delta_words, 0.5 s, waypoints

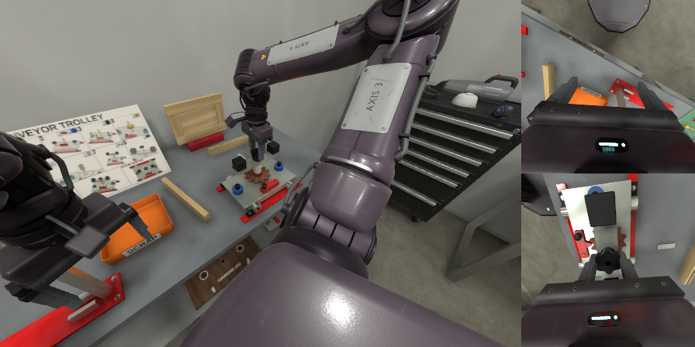R -13 372 509, 0 100 0, -61 0 79, 40. L -253 315 115, 0 100 0, -46 0 -89, 110. Camera 538, 0 68 74, 100 0 0

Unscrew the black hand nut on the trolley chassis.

R right 2 up 2 tipaway 0 open 18 L right 0 tipaway 0
